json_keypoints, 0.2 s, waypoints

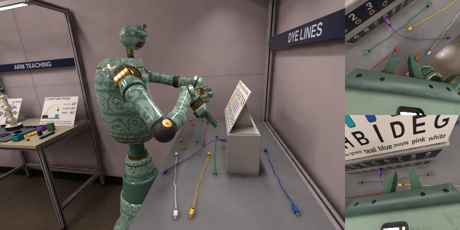R 445 -241 208, 60 -15 -78, -25 -97 -1, 30. L 430 -22 200, 1 -44 -90, -92 -36 16, 30. Base. Camera 183 -1105 528, 6 96 -28, 99 -8 -8
{"right": {"points": [372.5, -223.3, 302.0, 451.2, -217.2, 208.3, 438.6, -265.6, 207.9]}, "left": {"points": [428.9, 30.9, 307.8, 407.6, -30.5, 204.0, 453.4, -12.8, 196.0]}, "base": [0.0, 0.0, 0.000]}

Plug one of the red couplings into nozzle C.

{"right": {"points": [372.7, -222.9, 301.8, 451.5, -216.9, 208.1, 438.8, -265.3, 207.7]}, "left": {"points": [434.4, 33.6, 272.0, 408.3, -29.5, 170.2, 456.5, -19.0, 163.5]}, "base": [0.1, 0.0, 0.000]}
